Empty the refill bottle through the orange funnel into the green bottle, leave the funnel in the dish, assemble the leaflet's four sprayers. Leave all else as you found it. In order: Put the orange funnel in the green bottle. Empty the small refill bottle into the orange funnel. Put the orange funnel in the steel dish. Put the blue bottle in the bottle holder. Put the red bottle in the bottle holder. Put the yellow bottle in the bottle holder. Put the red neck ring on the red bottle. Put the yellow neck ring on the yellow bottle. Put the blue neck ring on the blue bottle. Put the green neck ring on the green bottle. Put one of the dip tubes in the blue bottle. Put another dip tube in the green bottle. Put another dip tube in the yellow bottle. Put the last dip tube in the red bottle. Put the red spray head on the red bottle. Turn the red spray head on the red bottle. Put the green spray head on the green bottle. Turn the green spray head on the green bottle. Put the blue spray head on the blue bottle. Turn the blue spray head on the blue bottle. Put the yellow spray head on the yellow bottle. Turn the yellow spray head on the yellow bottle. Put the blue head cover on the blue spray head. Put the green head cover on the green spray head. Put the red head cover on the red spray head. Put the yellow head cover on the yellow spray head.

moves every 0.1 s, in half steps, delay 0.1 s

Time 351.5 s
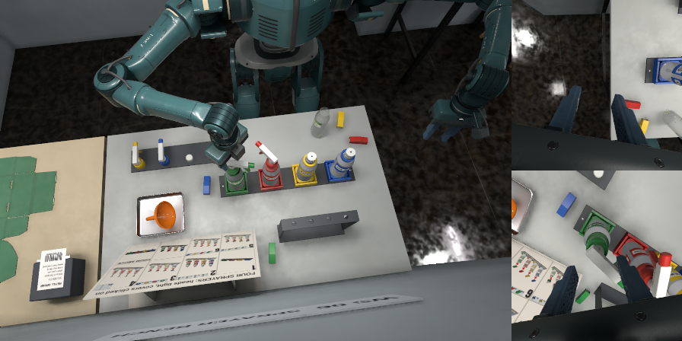C570 R473695333500600500561500579050e407653366 L617695350498599486401500513040e645641428

hold
hold
hold
hold
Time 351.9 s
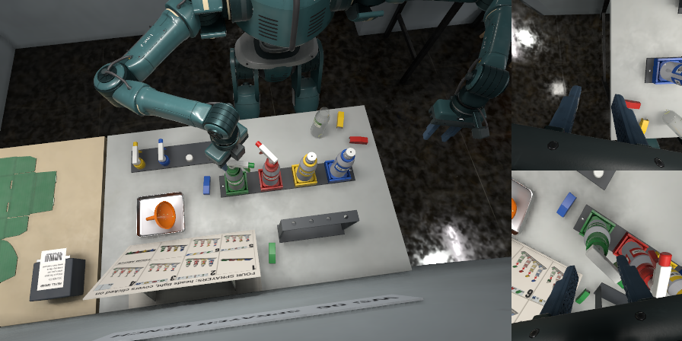C570 R473695333500600500561500579050e407653366 L617695350498599486401500513040e645641428

hold
R500502502
R500506502
R500510502
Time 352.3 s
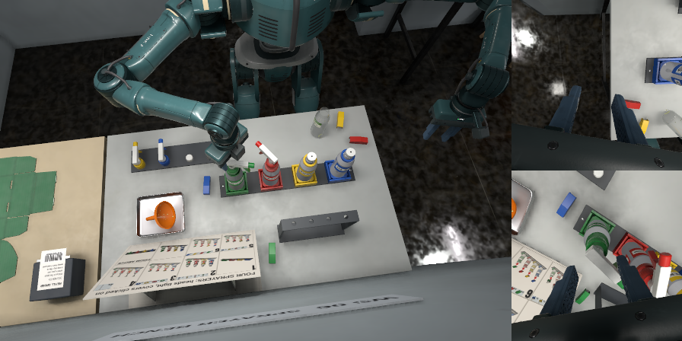C570 R473695333500600500561500579050e407653366 L617695350498599486401500513040e645641428

R500510500
R500510500
R500510500
R500512502
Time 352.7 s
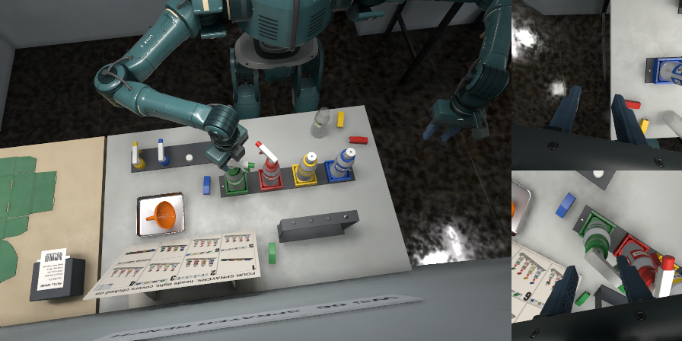C570 R473697334500600500561500579050e406654367 L617695350498599486401500513040e645641428

R498512502
R498512500
R500512500
R502512500
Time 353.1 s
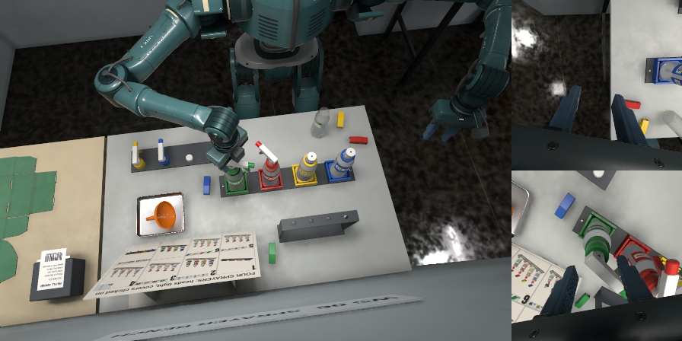C570 R472700334500600500561500579050e406655367 L617695350498599486401500513040e645641428

R500510500500498500503
R500510500
R500512500500500500496
R500514500
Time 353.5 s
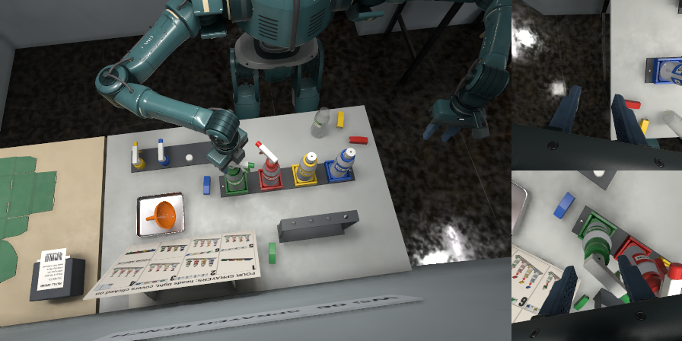C570 R472702334500600500561500579053e406656367 L617695350498599486401500513040e645641428

R500512500502500500495
R500512500
R500510500500500500500
R500510500
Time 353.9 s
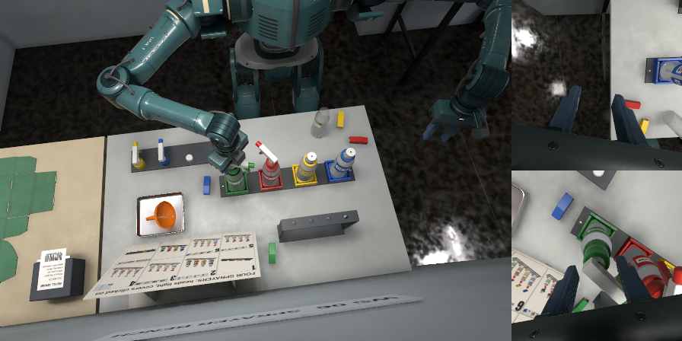C570 R473705334500600501561500579048e406657367 L617695350498599486401500513040e645641428

R500510500
R500512500
R500512500
R498512500
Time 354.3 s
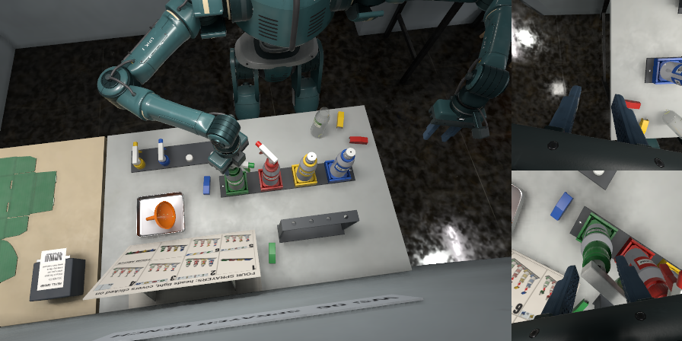C570 R473707334500600500561500579048e406658368 L617695350498599486401500513040e645641428

R498510500500500500503
R498512502
R500512502500500500496
R500510500
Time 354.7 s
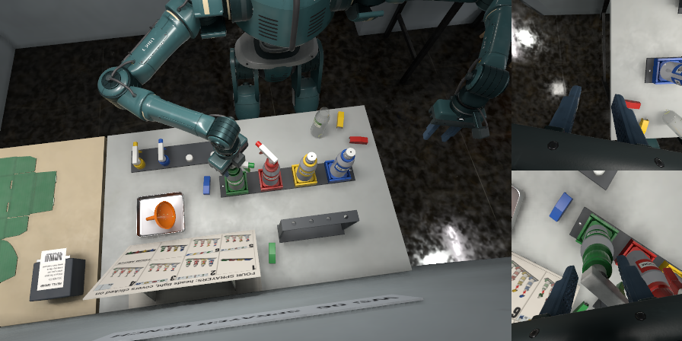C570 R472710334500600501561500579051e406659368 L617695350498599486401500513040e645641428

R500508498
R500508500
hold
R500502500
